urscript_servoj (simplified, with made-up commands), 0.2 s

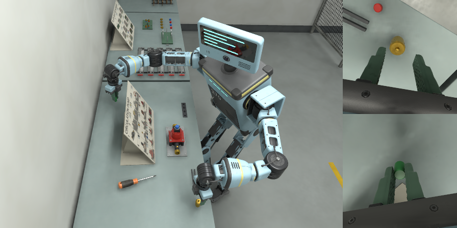R joints 105 44 -75 56 -100 93 72, 622 -431 84, 0 0 -100, -87 -49 0, 16. L joints 106 60 -81 86 86 -91 14, 535 420 82, 0 0 -100, 21 98 0, 44. Torso joints 428. Base. Camera 1012 868 1260, -38 -60 -70, -86 50 4
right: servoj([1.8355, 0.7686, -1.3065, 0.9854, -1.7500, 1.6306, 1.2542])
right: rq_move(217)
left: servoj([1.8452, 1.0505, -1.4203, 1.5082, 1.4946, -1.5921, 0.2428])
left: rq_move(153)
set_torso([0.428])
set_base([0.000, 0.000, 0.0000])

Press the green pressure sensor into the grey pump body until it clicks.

right: servoj([1.9108, 0.7952, -1.2876, 1.0452, -1.7332, 1.7325, 1.2870])
right: rq_move(234)
left: servoj([1.8452, 1.0512, -1.4203, 1.5102, 1.4944, -1.5922, 0.2441])
